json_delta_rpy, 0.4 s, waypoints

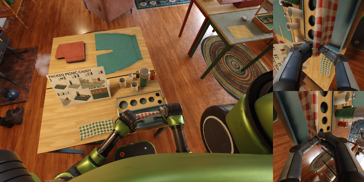R 323 -247 977, 58 -2 -82, 82 -3 58, 0, tips 0 -6 143, 12 7 145, -12 6 146. L 328 -22 977, 57 -2 -82, -82 2 -57, 0, tips 0 6 143, 12 -7 145, -12 -7 145. Base. Camera 93 -16 1814, 45 -11 -89, -23 -97 0

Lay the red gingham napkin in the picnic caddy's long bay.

{"right": {"position": {"x": -45.8, "y": -3.2, "z": -90.1}, "rotation": {"roll": 0.6, "pitch": 14.3, "yaw": 0.1}, "thumb": {"thumb_x": 0.0, "thumb_y": 9.1, "thumb_z": -4.7}, "index": {"index_x": 0.0, "index_y": -7.3, "index_z": -3.3}, "middle": {"middle_x": 0.0, "middle_y": -10.0, "middle_z": -4.3}}, "left": {"position": {"x": -41.2, "y": -3.8, "z": -90.1}, "rotation": {"roll": 0.5, "pitch": 14.0, "yaw": -0.6}, "thumb": {"thumb_x": 0.0, "thumb_y": -8.9, "thumb_z": -4.3}, "index": {"index_x": 0.0, "index_y": 7.8, "index_z": -3.3}, "middle": {"middle_x": 0.0, "middle_y": 8.0, "middle_z": -3.4}}, "base": {"forward": 0.0, "left": -0.2, "turn_left": 0.0}}
